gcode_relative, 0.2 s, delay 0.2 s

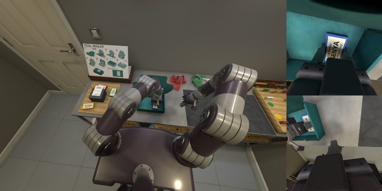R 394 -262 155, 0 31 -95, 0 -95 -31, 0. L 451 -65 17, 0 0 -100, 0 -100 0, 56. Base. Head 6 58. Camera 11 5 862, 53 6 -85, 10 -99 0

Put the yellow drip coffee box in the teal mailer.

T2 G91 G1 X0.1 Y0.5 Z1.5 A0.0 B0.0 C0.0 S72.9
